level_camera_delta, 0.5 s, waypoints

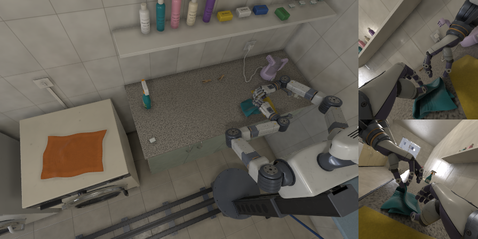R 695 1141 724, -47 81 -34, -80 -56 -22, 36, tips 15 21 124, 21 73 125, 4 72 125, -12 73 121, -28 75 110. L 666 1111 648, -25 83 50, 38 56 -74, 22, tips 25 -35 126, 21 -51 123, 4 -93 126, -12 -94 122, -28 -95 107. Base. Camera 1196, 9 90 42, 100 -10 0

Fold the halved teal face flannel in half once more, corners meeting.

R501500500500516500501t500500500i500501500m500500500r500500500l500500500 L488491503500500500485t500497499i500504499m500500500r500500500l500500500
